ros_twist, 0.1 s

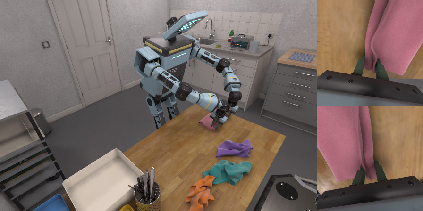R 499 -19 769, -18 0 -98, 98 0 -18, 27. L 501 169 769, -18 0 -98, -98 0 18, 29. Base. Camera 941 -1040 1651, -60 58 -54, 71 70 -4

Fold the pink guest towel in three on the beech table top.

right_twist: {linear: {x: -0.018, y: 0.000, z: -0.002}, angular: {x: 0.00, y: 0.00, z: 0.00}}
right_gripper: {position: 0.022}
left_twist: {linear: {x: -0.015, y: 0.000, z: -0.002}, angular: {x: 0.00, y: 0.00, z: 0.00}}
left_gripper: {position: 0.020}
cmd_vel: {linear: {x: 0.000, y: 0.000}, angular: {z: 0.00}}
